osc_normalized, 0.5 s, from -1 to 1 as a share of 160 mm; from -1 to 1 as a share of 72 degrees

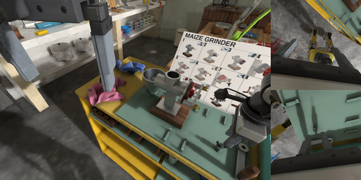R 363 -237 96, 2 0 -100, 91 -41 2, 30. L 245 134 369, 0 0 -100, 0 -100 0, 110. Base. Camera 122 15 471, 73 13 -67, 18 -98 0

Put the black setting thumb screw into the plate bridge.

[-0.001, 0.005, -0.138, 0.003, 0.021, -0.002, 0.45, 0.000, 0.000, 0.000, 0.000, 0.000, 0.000, -1.00, 0.000, 0.000, 0.000]
